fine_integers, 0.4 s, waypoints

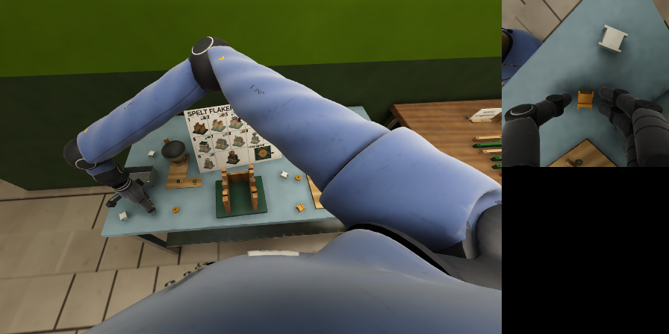R 516 368 8, 0 0 -100, 79 61 0, 46, tips 0 -35 177, 15 33 178, -15 33 178. Base. Camera 126 -14 776, 53 -11 -84, -20 -98 0
51570,36835,834,-13820,-28202,-25,4563,0,-3515,17673,1517,3297,17817,-1517,3299,17815,0,0,0

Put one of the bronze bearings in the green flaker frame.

51667,36867,822,-13823,-28199,-4,3676,0,-3015,17673,1517,2828,17809,-1517,2822,17805,0,0,0
